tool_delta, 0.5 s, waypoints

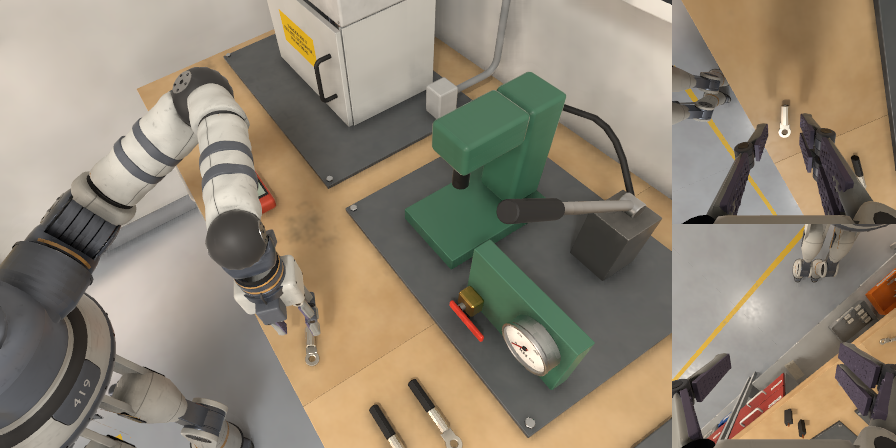R -299 461 -51, 0 100 0, 26 0 97, 120. L -149 659 314, 10 99 1, 99 -10 13, 40. Camera 738, -11 79 60, 99 13 0

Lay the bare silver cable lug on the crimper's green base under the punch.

L500498559500501495495
